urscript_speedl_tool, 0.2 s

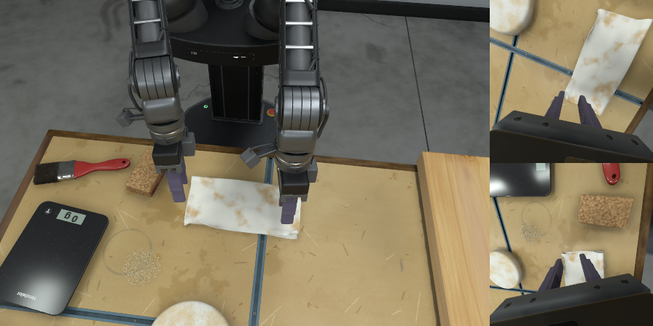R -137 711 415, 4 97 -22, -2 22 97, 40. L 83 717 366, 0 99 -17, -3 17 99, 33. Camera 1679, 0 83 56, 100 0 0

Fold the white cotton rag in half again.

speedl(in_tool([0.087, 0.107, -0.054, -0.01, 0.03, -0.67]), a=5) # right
rq_move(154) # right
speedl(in_tool([0.041, 0.032, 0.007, -0.03, -0.03, -0.69]), a=5) # left
rq_move(179) # left
